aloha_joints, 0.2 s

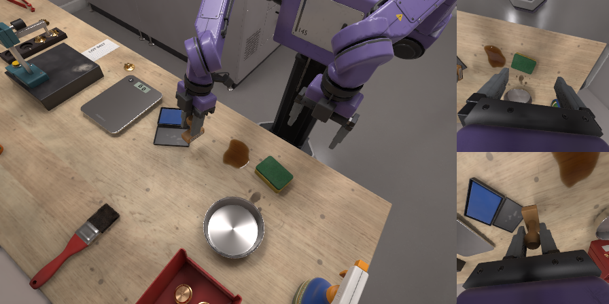R joints 130 -1 23 67 -10 -64 55, 656 -119 105, 25 -4 -97, 16 99 0, 29. L joints 153 -1 13 80 20 -87 39, 549 161 212, 0 0 -100, 0 100 0, 94. Torso joints 730. Camera 959 185 647, -47 -27 -84, -59 81 7
[2.663, -0.017, 0.224, 1.393, 0.352, -1.520, 0.677, 1.00, 2.274, -0.019, 0.399, 1.162, -0.170, -1.123, 0.952, 0.31, 0.730]

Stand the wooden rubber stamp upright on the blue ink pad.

[2.663, -0.017, 0.224, 1.394, 0.351, -1.519, 0.676, 1.00, 2.382, -0.025, 0.273, 1.297, -0.105, -1.117, 1.228, 0.21, 0.730]
